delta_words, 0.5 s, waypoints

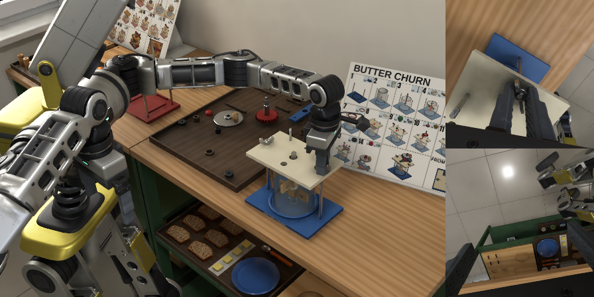R -259 638 747, 0 100 0, -71 0 70, 110. L 182 790 1010, 0 100 0, -47 0 -88, 15. Base. Camera 970, -4 58 81, 100 7 0

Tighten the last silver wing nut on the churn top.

R right 0 L up 3 cw 6 close 15 B500500500
